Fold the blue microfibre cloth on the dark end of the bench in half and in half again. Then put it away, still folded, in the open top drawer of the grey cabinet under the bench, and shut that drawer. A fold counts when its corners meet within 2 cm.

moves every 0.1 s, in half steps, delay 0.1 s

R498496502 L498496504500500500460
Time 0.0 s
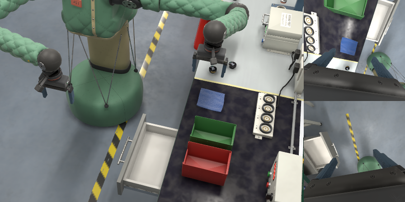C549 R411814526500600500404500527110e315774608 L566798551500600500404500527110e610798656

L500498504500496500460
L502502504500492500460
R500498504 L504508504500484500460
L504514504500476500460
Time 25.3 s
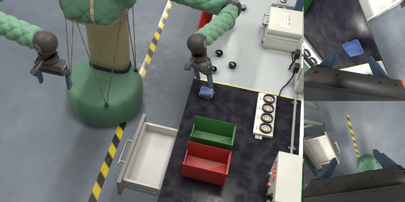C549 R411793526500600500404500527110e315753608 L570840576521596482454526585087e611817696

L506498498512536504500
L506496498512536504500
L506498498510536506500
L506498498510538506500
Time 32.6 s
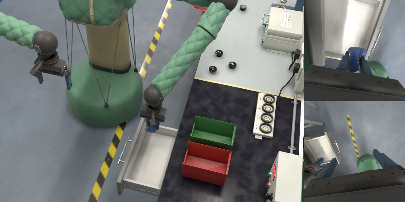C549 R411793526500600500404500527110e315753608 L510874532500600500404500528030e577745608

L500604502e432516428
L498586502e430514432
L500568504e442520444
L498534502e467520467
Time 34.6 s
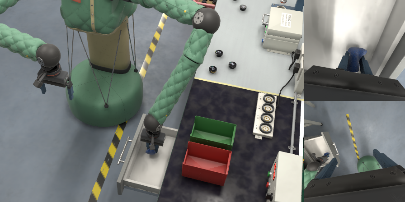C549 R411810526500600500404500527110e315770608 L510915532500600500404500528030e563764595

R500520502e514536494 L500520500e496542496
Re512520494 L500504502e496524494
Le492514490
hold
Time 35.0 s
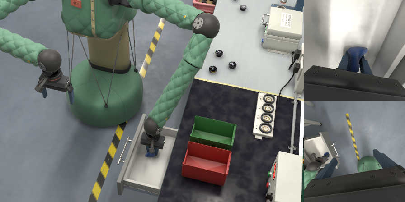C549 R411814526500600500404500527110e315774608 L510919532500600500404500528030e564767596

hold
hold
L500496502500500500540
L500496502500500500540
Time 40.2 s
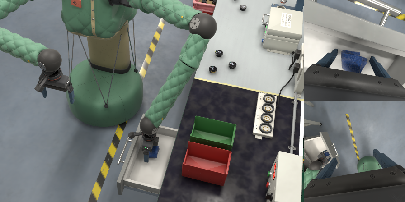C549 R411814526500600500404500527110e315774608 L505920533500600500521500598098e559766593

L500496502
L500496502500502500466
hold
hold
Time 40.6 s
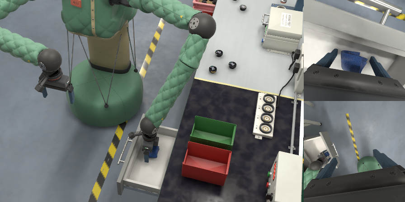C549 R411814526500600500404500527110e315774608 L505920533500600500521500598098e560766593

hold
hold
hold
hold
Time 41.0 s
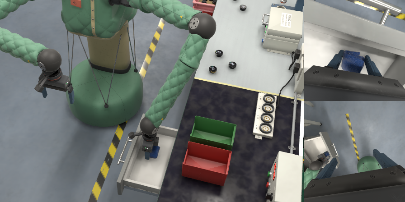C549 R411814526500600500404500527110e315774608 L505920533500600500521500598064e560766593

hold
L500496502498500500520
hold
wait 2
L500484500
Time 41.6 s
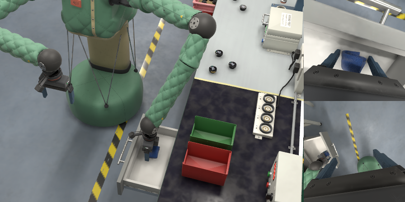C549 R411814526500600500404500527110e315774608 L505920533500600499521501598084e560766593

L502464500
L502450502500498498500
L502446502
L502458502
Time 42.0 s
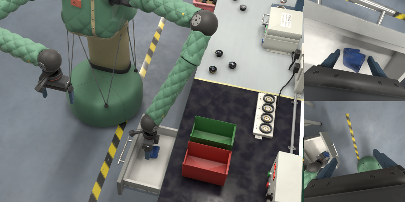C549 R411814526500600500404500527110e315774608 L506913533500600499521500598084e562761596

hold
L500494500
hold
hold
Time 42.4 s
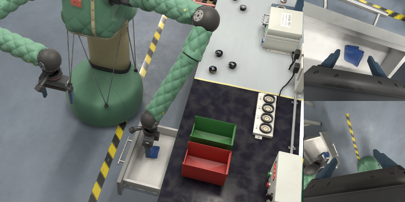C549 R411814526500600500404500527110e315774608 L506910533500600500521500598084e563760597

hold
L500496504500500500473
L500496502
L500496502
hold
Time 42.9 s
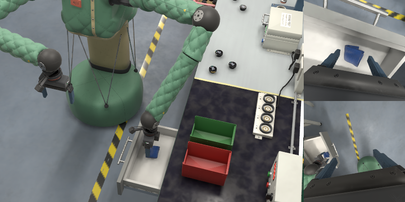C549 R411814526500600500404500527110e315774608 L506910533500600500521500598069e563761597

hold
hold
L498498502
L500508502500502500500
L500518502500506500500
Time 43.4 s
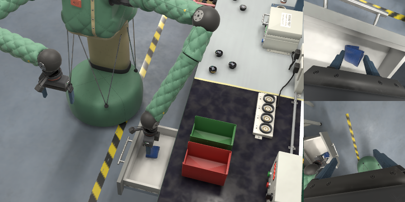C549 R411814526500600500404500527110e315774608 L506910533500600500521500598057e563761597

L500522502500506500500
L500524502500506500500
L500524504500506500500
L500522504498506500500
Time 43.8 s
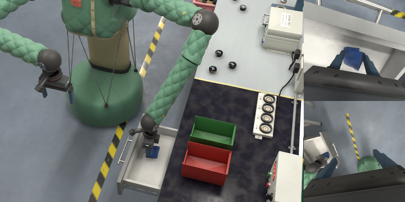C549 R411814526500600500404500527110e315774608 L506916533500600500525500597057e562765595

L500512504
hold
hold
hold
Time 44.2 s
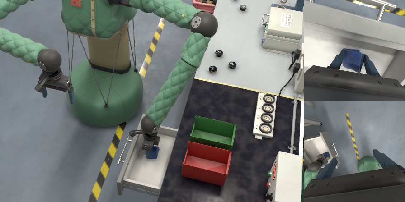C549 R411814526500600500404500527110e315774608 L506918533500600499527501596057e562765594

hold
L500498502
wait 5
L500500502502500500490
L500498502502500500490
L500498502500500500490
L498498502500500500495
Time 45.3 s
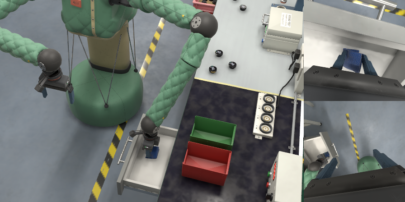C549 R411814526500600500404500527110e315774608 L506918533500600500527500596047e562766594

hold
hold
hold
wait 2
L500488502
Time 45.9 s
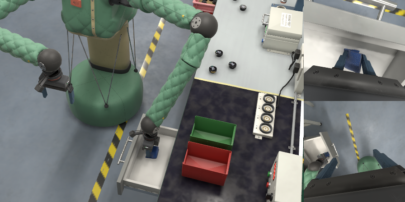C549 R411814526500600500404500527110e315774608 L506919533500600500527500596042e562766594

L500482502
L500484502498500500500
hold
hold
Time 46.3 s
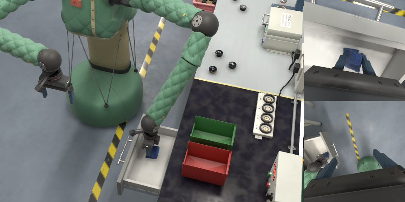C549 R411814526500600500404500527110e315774608 L506917533500600499527501596042e562765595

hold
hold
L496482494500500500540
L494470486500500500540
L494466484500498498540
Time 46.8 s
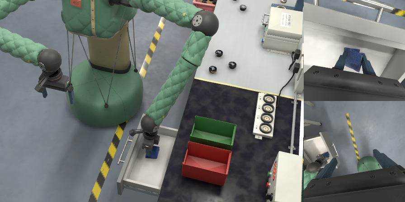C549 R411814526500600500404500527110e315774608 L506914531500600499527501596058e563764596

L494472488502498498529
L496482492
hold
hold
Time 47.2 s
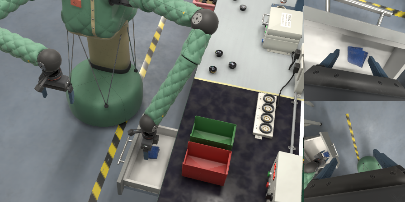C549 R411814526500600500404500527110e315774608 L505911529500600501526499596087e562763596

hold
L498494502
hold
hold
hold
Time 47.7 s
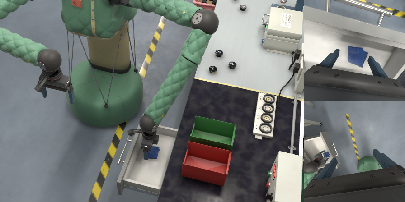C549 R411814526500600500404500527110e315774608 L505911529500600501526499596087e562763596

L500496502498492500460
L502496504498482500460
L502494506500472500460
L502494508500466500460
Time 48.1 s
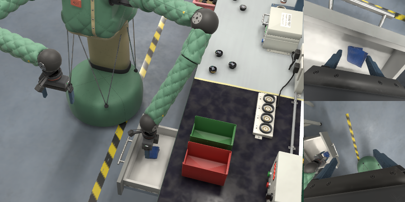C549 R411814526500600500404500527110e315774608 L505911530500600500515500599051e562762596

L502494508500462500477
L504494508500462500500
L502494508500462500500e484500488
L502494508500462500500e482498487
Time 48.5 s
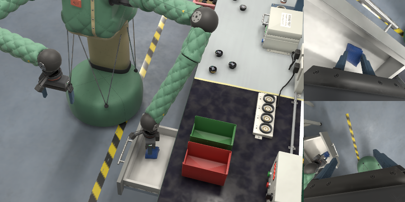C549 R411814526500600500404500527110e315774608 L506910531500600500487500599028e561760596

L502494508500462500500
L502496506498462500500
L502496506498460500500
L502496506500460500500
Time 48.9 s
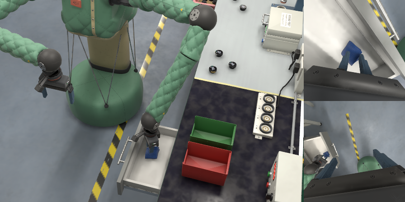C549 R411814526500600500404500527110e315774608 L507910532500600499460500591028e559757595

L502496506500466500500
L502500504500474500500
L502510506500484500500
L502522506
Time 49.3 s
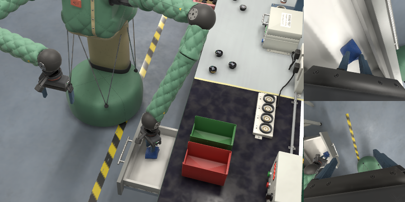C549 R411814526500600500404500527110e315774608 L507911533500600500442500582028e558757595

L500530504500498500500e479528473
L500528502e479530473
L498516502e487524482
Le496522490
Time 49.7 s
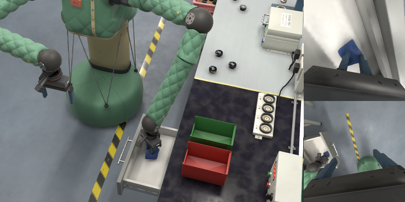C549 R411814526500600500404500527110e315774608 L507917533500600500441500581028e555759592

hold
hold
L500498502500500500497
hold
hold
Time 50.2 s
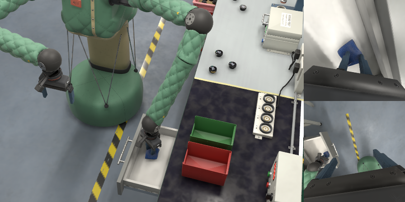C549 R411814526500600500404500527110e315774608 L507917533500600500442500581028e556759592

hold
L500496504500500500497
hold
L500498502500500500497
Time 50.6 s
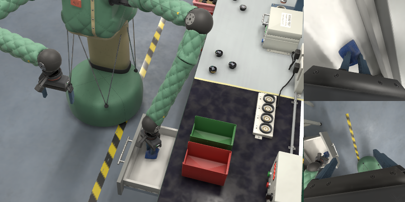C549 R411814526500600500404500527110e315774608 L507917533499600500441500581023e556759592

hold
L498498502500500498497
L498496502
L498496502500500500497
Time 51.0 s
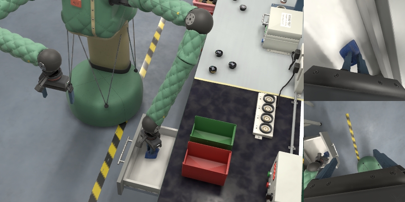C549 R411814526500600500404500527110e315774608 L507917533500600500442500581017e555759592

hold
L500498502500500500497
hold
L500496502498500500497
